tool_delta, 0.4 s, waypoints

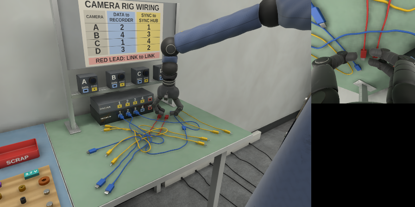R 68 466 993, 0 99 15, -97 -4 25, 28, tips 0 -26 158, 15 24 160, -15 24 160. Base. Camera 1296, 1 38 93, 100 -2 0

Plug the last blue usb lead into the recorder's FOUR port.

R505498522500500501500t500500500i500500500m500500500 B500500500
